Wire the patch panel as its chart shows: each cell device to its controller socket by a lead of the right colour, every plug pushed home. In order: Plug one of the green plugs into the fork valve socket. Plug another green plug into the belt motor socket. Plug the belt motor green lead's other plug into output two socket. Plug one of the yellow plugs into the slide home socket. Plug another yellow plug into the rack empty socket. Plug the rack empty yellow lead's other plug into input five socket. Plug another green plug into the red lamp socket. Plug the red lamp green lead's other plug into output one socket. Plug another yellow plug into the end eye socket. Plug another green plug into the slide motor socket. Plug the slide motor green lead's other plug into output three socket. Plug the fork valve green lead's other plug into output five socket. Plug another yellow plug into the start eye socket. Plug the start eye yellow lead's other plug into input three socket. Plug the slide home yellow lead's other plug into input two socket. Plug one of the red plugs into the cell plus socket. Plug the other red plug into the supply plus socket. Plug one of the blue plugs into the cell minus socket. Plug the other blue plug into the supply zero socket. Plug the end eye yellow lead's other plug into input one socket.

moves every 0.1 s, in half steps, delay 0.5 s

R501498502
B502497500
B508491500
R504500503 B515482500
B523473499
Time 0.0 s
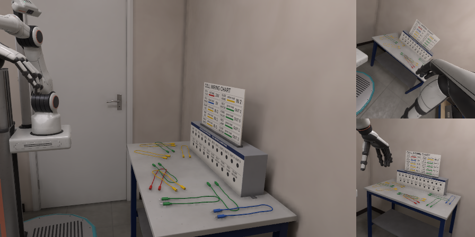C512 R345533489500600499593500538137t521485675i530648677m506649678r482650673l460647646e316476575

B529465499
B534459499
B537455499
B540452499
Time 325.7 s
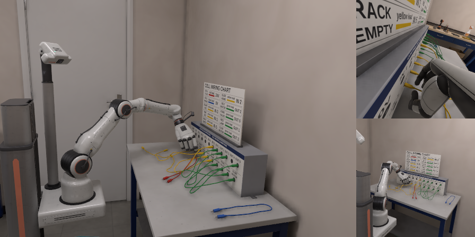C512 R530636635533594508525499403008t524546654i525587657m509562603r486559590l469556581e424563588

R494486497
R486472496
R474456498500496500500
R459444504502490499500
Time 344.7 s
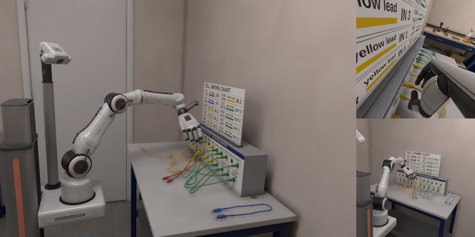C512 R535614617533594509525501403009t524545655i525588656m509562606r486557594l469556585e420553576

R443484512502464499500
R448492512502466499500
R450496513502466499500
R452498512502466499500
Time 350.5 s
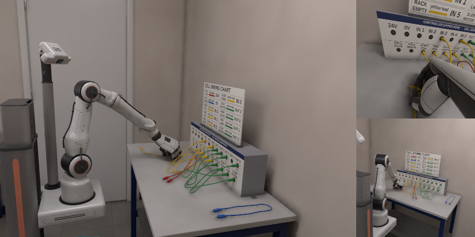C512 R495648640506590542599499486000t526552654i526578655m509561594r486557584l470558576e392538554

R509446559m500502498r499502498
R504420541t500514494i501488494m500501500r499502499
R502404521502504499500t501516492i502486492l500500501
R499402507504516500500t501518491i503484491m500500501
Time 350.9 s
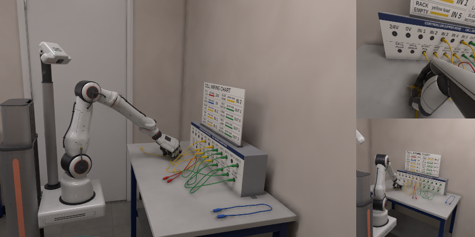C512 R496646644506590542599500486000t526552654i526578656m509563590r486559580l469559573e394539556

R497412499504528500500t502520490i504482490
R497422495506534499500t502521488i503480488
R501432493506536499500l501499500
R506440490505534497500i504480487
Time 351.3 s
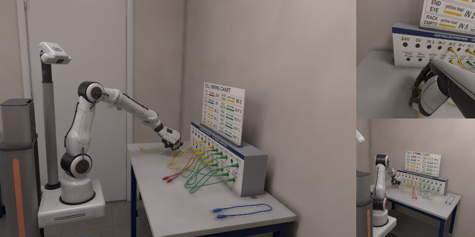C512 R497633655507591542599500486000t525552655i526578656m509564588r486561578l469560571e393539557

R511448483504534498500
R521464471504536498500
R529480462505536497500
R535492459504536495500
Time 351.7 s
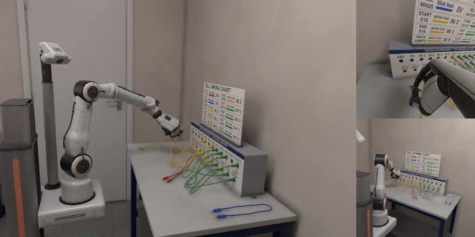C512 R497614655516589544593500465000t525553655i527578657m509564588r485561579l468560572e391538556

R535498456504536495500
R534500457504536495500
R535502456502536495500
R535504456502536495500
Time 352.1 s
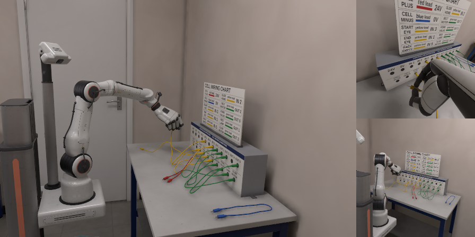C512 R501604651529587541581501441000t524553655i526578657m509564588r485561579l468559572e392539558

R537510455502536495500
R541520453502536495500
R545532458502534495500
R548540475502528495500
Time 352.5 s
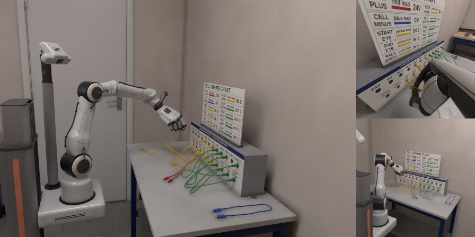C512 R509603641542584535562502421000t524553655i526578657m509564588r485561579l468559572e396540562

R544542490500522496500t501521489
R533534498
R519518501499504498500
R509506500
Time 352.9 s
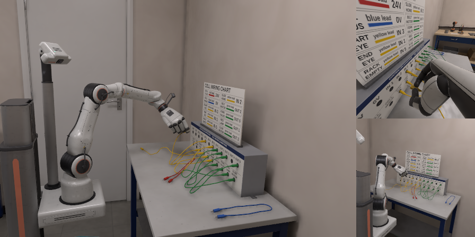C512 R518607631552582524539502408000t524553655i526578657m509564588r485561579l468559572e402544568

R504502498t501519490i504481488
R504500498t500514492i503484490m500500499l500501500
Rt499510495i502488493r500501499l500501499
Rt499509495i498491494
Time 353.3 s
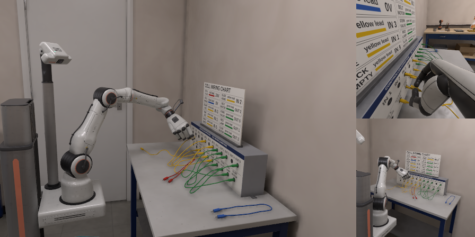C512 R527615629557581516526501404000t524553655i526578657m509564588r485561579l468559572e410548575

Ri496492495l501499500
Rt502509496i502490494m500500501r500500501l501499501
hold
hold
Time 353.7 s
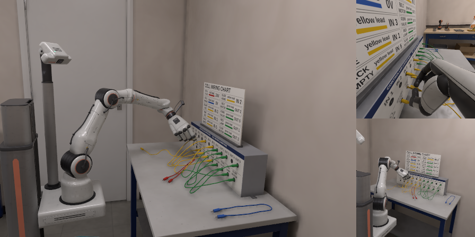C512 R529616630557580516526501403000t524553655i533577657m509564588r485561579l468560572e410549575

R504496498498502510500
R506496499495504521500
R509496500494504523500t502510496i502489494
R510496502493502522500t502512494i502487492
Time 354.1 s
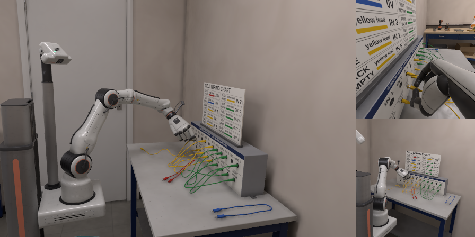C512 R529616630557580516526501403000t522553654i527578657m509564588r486562579l468560572e410549575

R509496500495502521500t502515493i502485491
R509496500494502519500t502517492i502484490
R507494501495502516500t503519490i503481488
R507496501496502514500t504520489i504480486
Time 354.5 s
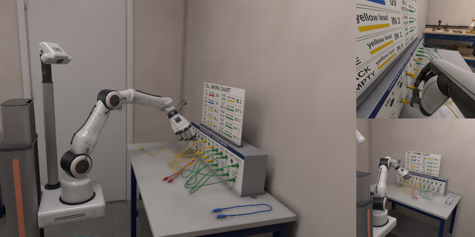C512 R529616629551585514524501403000t522553654i527577657m509564588r486562579l468559572e413551578

R509498500t503519490i502481488
R509500500t503516491i502483489
R509498500t503514493i503484490
R509498500t502510495i502488493m500500499r499500499l501501499
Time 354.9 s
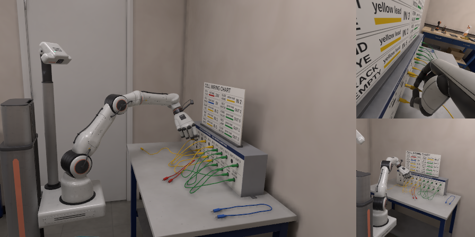C512 R531615630535593508522500403000t522553655i528577657m509564588r486562579l468559572e423560584

R506498499t501509496i499491494l501500500
R504498500i497492495m500500501
R504496500i500490494m500500501
R506498499
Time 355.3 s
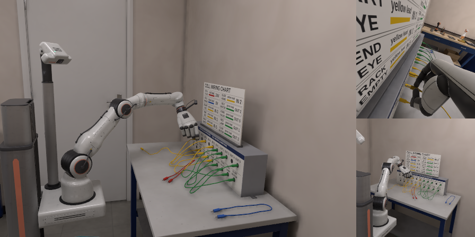C512 R532616630531595507522500402000t522553654i527577657m509564588r486562579l468559572e426563586

R506498499
R507498501
Rt503510495i503488493
Rt503512494i503486491r500500501
